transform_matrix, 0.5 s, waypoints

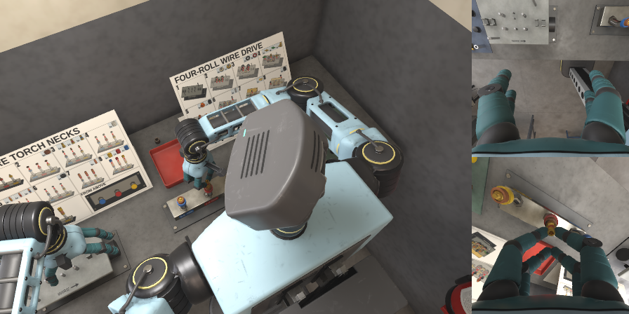R 374 44 163, 0 0 -100, -50 87 0, 5, tips 19 -9 131, 19 12 130, -19 7 130, -19 -5 130. L 244 375 333, 0 0 -100, 0 -100 0, 112, tips 19 66 131, 19 -66 131, -19 -66 131, -19 66 131. Base. Camera -88 165 1079, 45 -23 -86, -49 -87 -2
right matrix: -0.866 -0.499 0.002 0.374 -0.499 0.866 0.000 0.044 -0.002 -0.001 -1.000 0.163; gripper: 0.005; thumb: 0.019 -0.009 0.131; index: 0.019 0.012 0.130; middle: -0.019 0.007 0.130; ring: -0.019 -0.005 0.130
left matrix: 1.000 0.000 -0.002 0.244 0.000 -1.000 -0.002 0.375 -0.002 0.002 -1.000 0.333; gripper: 0.112; thumb: 0.019 0.066 0.131; index: 0.019 -0.066 0.131; middle: -0.019 -0.066 0.131; ring: -0.019 0.066 0.131
base: 0.000 0.000 0.000

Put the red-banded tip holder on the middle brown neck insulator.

right matrix: -0.866 -0.500 0.001 0.375 -0.500 0.866 0.000 0.044 -0.001 0.000 -1.000 0.164; gripper: 0.012; thumb: 0.019 -0.014 0.131; index: 0.019 0.016 0.130; middle: -0.019 0.012 0.131; ring: -0.019 -0.009 0.131
left matrix: 1.000 0.000 -0.001 0.245 0.000 -1.000 -0.001 0.375 -0.001 0.001 -1.000 0.333
